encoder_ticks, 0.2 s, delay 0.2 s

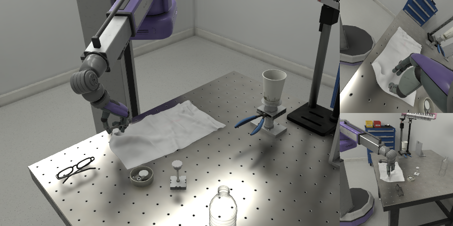R joints 99 79 205 20 -99 -134, -2 -609 65, -14 -9 -99, 81 56 -16, 29, tips 15 25 122, 24 70 123, 6 70 123, -9 32 79, -18 32 70. Torso joints 709. Camera 336 -1621 805, -12 83 -55, 99 11 -5
3175,2950,205,2273,926,525,29,15,25,122,24,70,123,6,70,123,-9,32,79,-18,32,70,709

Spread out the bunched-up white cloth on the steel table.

3173,2925,257,2329,862,492,30,15,25,122,24,69,123,6,69,123,-9,31,77,-18,33,71,709
